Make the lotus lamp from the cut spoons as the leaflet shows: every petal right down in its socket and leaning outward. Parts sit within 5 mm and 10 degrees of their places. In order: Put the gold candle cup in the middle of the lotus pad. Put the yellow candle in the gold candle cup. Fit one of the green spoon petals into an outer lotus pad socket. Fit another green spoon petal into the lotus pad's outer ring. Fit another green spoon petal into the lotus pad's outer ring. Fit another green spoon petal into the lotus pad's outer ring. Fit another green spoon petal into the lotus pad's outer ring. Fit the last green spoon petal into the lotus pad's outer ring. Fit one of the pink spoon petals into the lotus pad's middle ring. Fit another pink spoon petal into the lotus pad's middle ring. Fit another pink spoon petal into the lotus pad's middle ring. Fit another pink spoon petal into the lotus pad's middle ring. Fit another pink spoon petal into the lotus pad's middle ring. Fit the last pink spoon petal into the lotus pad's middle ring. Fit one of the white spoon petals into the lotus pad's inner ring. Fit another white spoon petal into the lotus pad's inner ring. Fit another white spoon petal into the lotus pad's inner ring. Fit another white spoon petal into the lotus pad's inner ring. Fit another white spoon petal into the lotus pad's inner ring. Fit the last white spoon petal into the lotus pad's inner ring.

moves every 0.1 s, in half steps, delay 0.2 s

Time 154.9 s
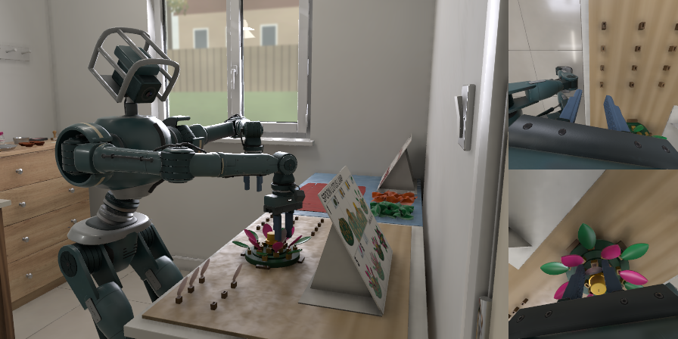C510 R521607558500600499424499435031e452547530 L498590645500600500584500446041e482538718

hold
hold
R500500500500500500515
R500500500500500500505
hold
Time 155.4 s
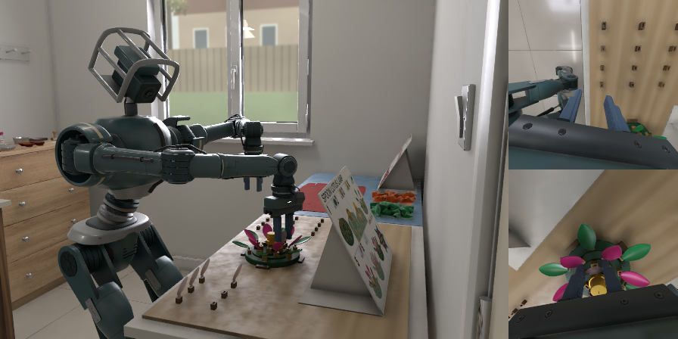C510 R521608558500600499424499435031e452548530 L498590645500600500584500446041e482538718

hold
R500496500
R500490500
R500480500
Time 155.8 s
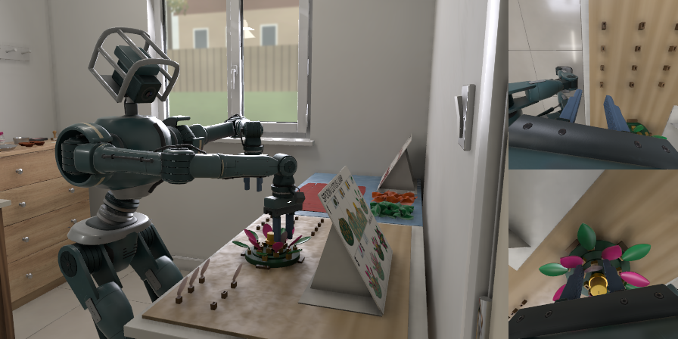C510 R521608558500600499424499435036e452548530 L498590645500600500584500446041e482538718

R500470500
R496462494
R489462486
R472470470502494501500
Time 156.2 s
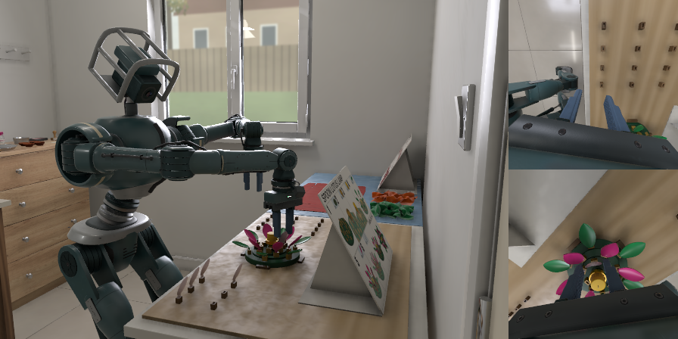C510 R521603558501600499424499435036e452546530 L498590645500600500584500446041e482538718

R452482447502486501500
R432494427501482503508
R420500415503478503500
R416504409503476503500
